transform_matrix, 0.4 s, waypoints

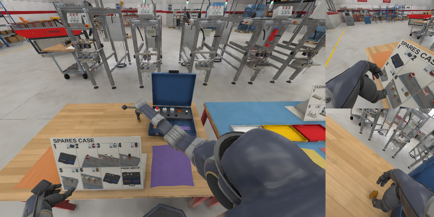R 729 -202 67, 5 13 -99, 93 -38 0, 41, tips 15 19 124, 24 75 126, 6 75 125, -10 40 66, -21 39 60. L 381 216 208, 47 -33 -82, -57 -82 0, 39, tips 15 -20 124, 24 -74 126, 6 -74 125, -10 -40 66, -22 -39 59. Base. Head -32 42. Camera 104 -45 704, 63 -39 -67, -53 -85 0
right matrix: 0.373 0.926 0.054 0.729 0.917 -0.377 0.129 -0.202 0.140 0.002 -0.990 0.067; gripper: 0.041; thumb: 0.015 0.019 0.124; index: 0.024 0.075 0.126; middle: 0.006 0.075 0.125; ring: -0.010 0.040 0.066; little: -0.021 0.039 0.060
left matrix: 0.674 -0.570 0.470 0.381 -0.467 -0.821 -0.327 0.216 0.573 0.001 -0.820 0.208; gripper: 0.039; thumb: 0.015 -0.020 0.124; index: 0.024 -0.074 0.126; middle: 0.006 -0.074 0.125; ring: -0.010 -0.040 0.066; little: -0.022 -0.039 0.059
base: 0.000 0.000 0.000
head: -0.560 0.734

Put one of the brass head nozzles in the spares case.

right matrix: 0.365 0.929 0.052 0.727 0.920 -0.369 0.129 -0.201 0.140 0.001 -0.990 0.043; gripper: 0.032; thumb: 0.015 0.022 0.124; index: 0.024 0.072 0.125; middle: 0.006 0.071 0.125
left matrix: 0.673 -0.570 0.470 0.381 -0.467 -0.821 -0.327 0.216 0.573 0.001 -0.820 0.208; thumb: 0.015 -0.021 0.124; ring: -0.010 -0.040 0.065; little: -0.021 -0.039 0.059
